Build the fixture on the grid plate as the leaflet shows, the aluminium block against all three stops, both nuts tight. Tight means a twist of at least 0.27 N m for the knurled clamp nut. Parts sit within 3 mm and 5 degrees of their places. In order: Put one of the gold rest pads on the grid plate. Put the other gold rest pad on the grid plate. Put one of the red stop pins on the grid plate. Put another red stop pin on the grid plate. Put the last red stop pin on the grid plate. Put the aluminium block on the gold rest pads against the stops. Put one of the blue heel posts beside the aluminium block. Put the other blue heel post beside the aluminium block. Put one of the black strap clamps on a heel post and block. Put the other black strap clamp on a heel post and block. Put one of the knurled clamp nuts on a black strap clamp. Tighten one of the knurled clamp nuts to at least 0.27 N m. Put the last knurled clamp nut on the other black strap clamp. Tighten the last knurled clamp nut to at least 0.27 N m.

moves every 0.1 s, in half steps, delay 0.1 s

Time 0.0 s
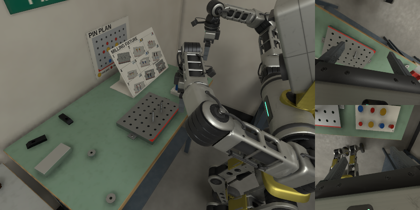C542 R565613473500600500526500597110e634577484 L529625394500600500474500403110e530579322

hold
B504500505
B513500516
B526501532
R494502499 B538502547
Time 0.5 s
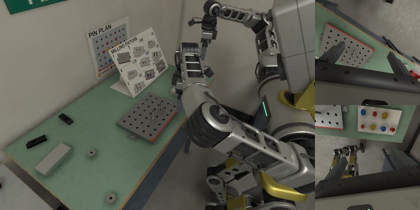C542 R558613472500600500523500597110e629577485 L525625392500600500477500403110e529579321

R492502499 L494502499 B548502558
B554503565
L498500498 B556503568
B555504568
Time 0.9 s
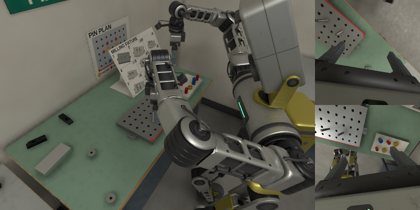C542 R517614462500600500505500600110e588577487 L499625377500600500496500400110e517579309

L502500498 B551503563
B544502554
B534502542
B522501528
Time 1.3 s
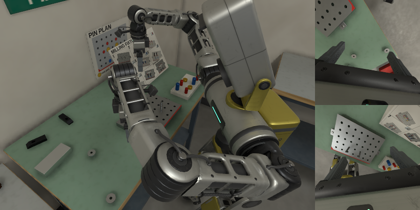C542 R478614444500600500486500599110e542577482 L476626357500600500514500401110e507579293

R506498499 L504498502
R506498503 B501500497
L504498506 B499500486
B500500476
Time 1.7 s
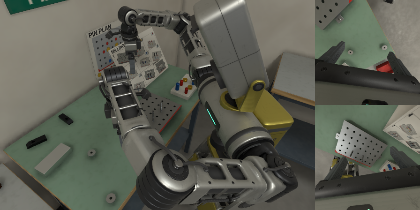C542 R474613442500600500484500599110e531577479 L474625354500600500516500401110e504579289

R498502500 B500500466
L500500502 B500500457
R502500502 B500500449
R502500502 B501500441
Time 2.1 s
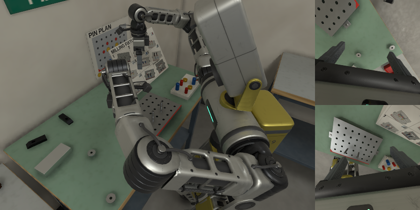C542 R483613452500600500495500600110e543577483 L473625366500600500505500400110e498579296

B501500435
B500500429
B500500425
B500500423
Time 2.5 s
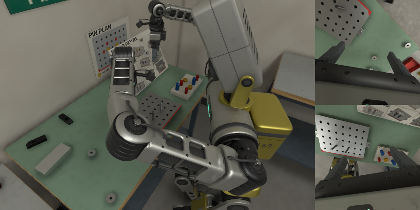C542 R504613469500600500516500599110e568578487 L476626387500600500484500401110e486579313

R500500500 L500500502 B500500422
B500500422
B500500423
B500500425
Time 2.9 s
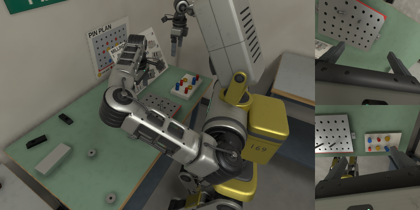C542 R535613484500600500542500591110e605578483 L486625412500600500459500409110e476579341

B500500430
B500500436
B500500442
L498500498 B500500449
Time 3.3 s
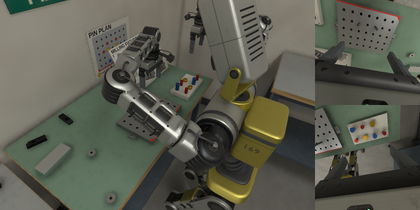C542 R558613489500600500557500582110e623578477 L497625427500600500443500418110e474579357

B500500458
R498500500 B500500468
B500500478
B500500488
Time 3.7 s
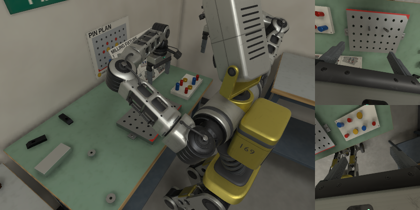C542 R573613490500600500567500575110e638578469 L505625435500600500434500425110e474579370

R498500500 L498500498
hold
hold
hold
